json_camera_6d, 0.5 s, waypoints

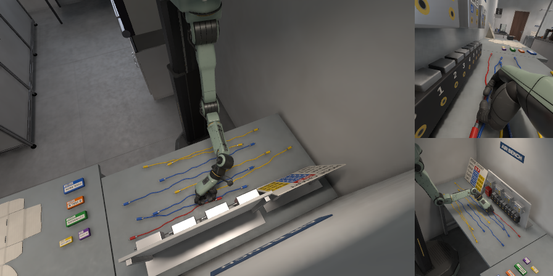R -5 349 1056, 9 85 51, -96 22 -20, 4, tips 21 40 128, 24 73 131, 8 52 90, -13 49 80. Base. Camera 1968, -1 -48 -87
{"arm": {"position": [-0.005, 0.349, 1.056], "rotation": [0.280, 0.474, -0.835, -0.956, 0.216, -0.198], "gripper": 0.004, "thumb": [0.021, 0.040, 0.128], "index": [0.024, 0.073, 0.131], "middle": [0.008, 0.052, 0.090], "ring": [-0.013, 0.049, 0.080]}, "base": [0.000, 0.000, 0.000]}

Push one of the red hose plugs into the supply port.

{"arm": {"position": [0.012, 0.332, 1.046], "rotation": [0.537, 0.389, -0.749, -0.811, 0.483, -0.331], "gripper": 0.005, "thumb": [0.020, 0.039, 0.128], "index": [0.024, 0.073, 0.131], "middle": [0.008, 0.052, 0.090], "ring": [-0.014, 0.048, 0.080]}, "base": [0.001, 0.000, 0.000]}
